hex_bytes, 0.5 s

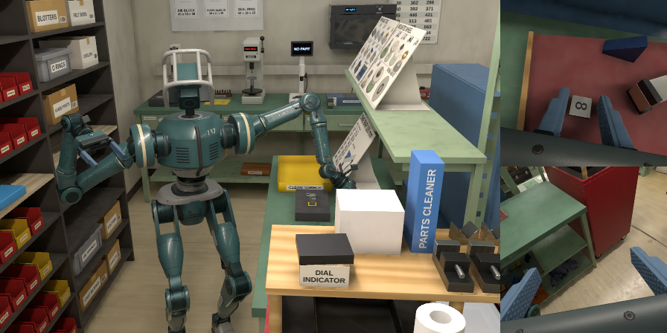R -500 542 1539, 70 52 -49, -57 -1 -82, 110. L 471 858 1834, 77 61 -18, -23 0 -97, 35. Base. Camera 887, -1 35 94, 100 2 0

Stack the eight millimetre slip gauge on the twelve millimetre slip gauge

8008008008008008000008217FC7D7800800800FFF800800800
